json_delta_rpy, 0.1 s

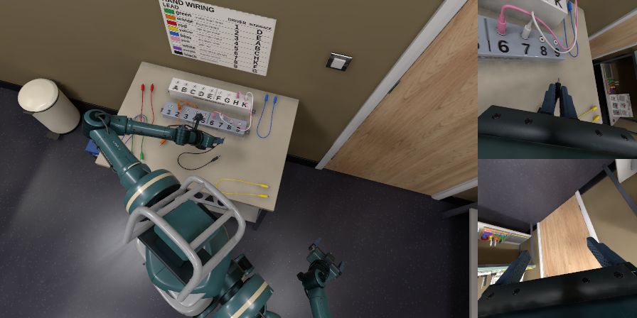R 410 -329 99, 71 0 -71, 0 100 0, 110. L 406 310 97, 65 -28 -71, 13 -87 47, 10. Base. Camera 63 -134 1344, 26 24 -93, 74 -68 3

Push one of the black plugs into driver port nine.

{"left": {"position": {"x": 4.4, "y": -1.9, "z": 4.0}, "rotation": {"roll": -2.2, "pitch": 1.0, "yaw": 3.2}, "grip": 0.00}}
